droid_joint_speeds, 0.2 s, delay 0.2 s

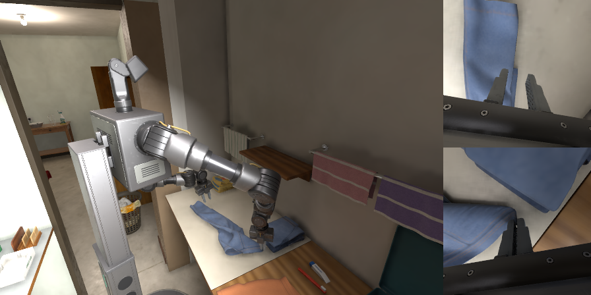R joints 57 47 -112 80 -31 -17 90, 459 -393 38, 17 4 -98, 48 -88 5, 3. L joints 13 -3 -33 82 27 -83 88, 497 96 83, 21 2 -98, 97 -14 21, 30. Torso joints 932. Base. Camera -247 -925 874, 62 71 -33, 74 -67 -5

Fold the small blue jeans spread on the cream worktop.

[0.00, 0.00, 0.00, 0.01, 0.00, -0.01, 0.00, 0.96, 0.07, -0.09, -0.02, -0.18, 0.07, 0.05, 0.10, 0.72, 0.000, 0.000, 0.000, 0.00]
